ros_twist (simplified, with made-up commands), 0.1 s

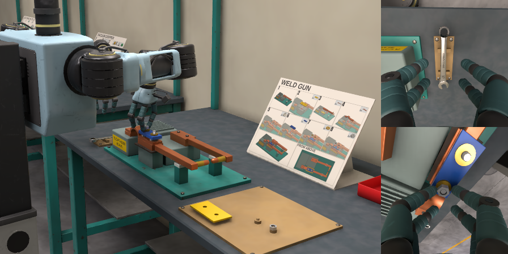R 429 150 130, -7 16 -99, -91 -41 0, 21, tips 18 -18 131, 19 19 131, -19 18 131, -19 -18 131. L 449 425 130, 3 3 -100, 11 99 3, 49, tips 19 33 131, 19 -32 131, -19 -32 131, -19 33 131. Base. Camera -524 -1290 611, 60 75 -27, 78 -63 1

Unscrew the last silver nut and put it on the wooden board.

right_twist: {linear: {x: 0.043, y: -0.004, z: -0.003}, angular: {x: -0.01, y: 0.02, z: -2.23}}
right_gripper: {position: 0.021}
right_thumb: {thumb_x: 0.000, thumb_y: 0.000, thumb_z: 0.000}
right_index: {index_x: 0.000, index_y: 0.000, index_z: 0.000}
right_middle: {middle_x: 0.000, middle_y: 0.000, middle_z: 0.000}
right_ring: {ring_x: 0.000, ring_y: 0.000, ring_z: 0.000}
left_twist: {linear: {x: 0.000, y: 0.000, z: 0.000}, angular: {x: 0.00, y: 0.00, z: 0.00}}
left_gripper: {position: 0.049}
left_thumb: {thumb_x: 0.000, thumb_y: 0.000, thumb_z: 0.000}
left_index: {index_x: 0.000, index_y: 0.000, index_z: 0.000}
left_middle: {middle_x: 0.000, middle_y: 0.000, middle_z: 0.000}
left_ring: {ring_x: 0.000, ring_y: 0.000, ring_z: 0.000}
cmd_vel: {linear: {x: 0.000, y: 0.000}, angular: {z: 0.00}}
